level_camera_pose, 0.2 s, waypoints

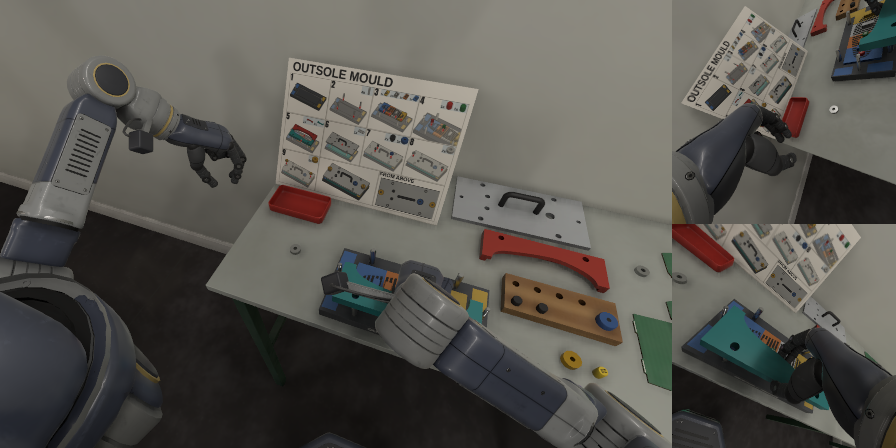R 113 512 246, 2 100 0, 36 -1 93, 34, tips 15 21 124, 24 72 125, 6 70 125, -10 42 56, -22 41 51. L -221 443 485, 0 100 0, -91 0 -42, 24, tips 15 -27 125, 23 -66 125, 7 -66 125, -10 -40 66, -21 -39 59. Base. Camera 606, 0 77 64, 100 0 0
R528628311502600500536499593034t500500500i500500500m500500500r500500500l500500500 L445611371500600500409500458024t500500500i500500500m500500500r500500500l500500500 B500500500

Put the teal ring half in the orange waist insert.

R528629312504600500537498593020t503521495i498488497m499490497r499501499l500501500 Lt500501500l500500499
